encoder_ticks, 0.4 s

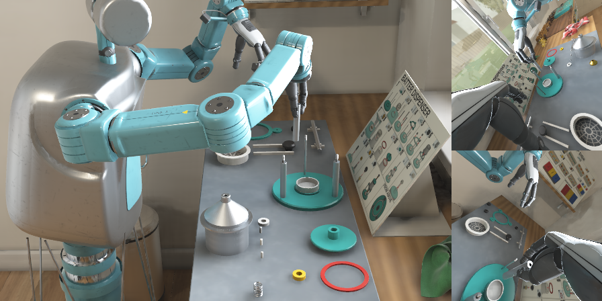R joints 111 14 -78 76 101 -68 -13, 560 45 247, 2 1 -100, 26 97 2, 8, tips 15 36 125, 21 60 125, 4 58 126. L joints 68 51 -6 120 86 -111 9, 452 287 271, 0 0 -100, -77 64 -1, 96, tips 15 12 123, 21 -106 124, 4 -106 125. Torso joints 200. Base. Camera 448 -1413 865, -4 89 -45, 100 3 -3
3308,2210,1166,2912,3197,1272,1901,8,15,36,125,21,60,125,4,58,126,2819,2625,1978,3412,3030,784,2154,96,15,12,123,21,-106,124,4,-106,125,200,0,0,2048

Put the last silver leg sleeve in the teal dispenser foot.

3308,2027,1172,2665,3178,1277,1822,0,15,41,123,20,57,124,4,56,125,2821,2624,1977,3413,3030,784,2155,96,15,12,123,21,-106,124,4,-106,125,200,0,0,2048
